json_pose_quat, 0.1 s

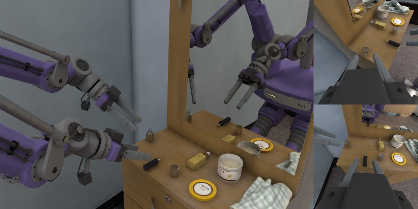R 499 -20 68, 83 0 -56, 1 -100 0, 42. L 595 115 60, 43 -60 -67, -81 -59 0, 46. Camera 89 -519 546, 61 65 -46, 73 -68 1
{"right": {"position": [0.499, -0.020, 0.068], "rotation": [0.000, -0.884, -0.004, -0.467], "gripper": 0.042}, "left": {"position": [0.595, 0.115, 0.060], "rotation": [0.187, 0.813, -0.415, 0.363], "gripper": 0.046}}

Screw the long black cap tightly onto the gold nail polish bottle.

{"right": {"position": [0.504, -0.020, 0.058], "rotation": [0.000, -0.847, 0.001, -0.532]}}
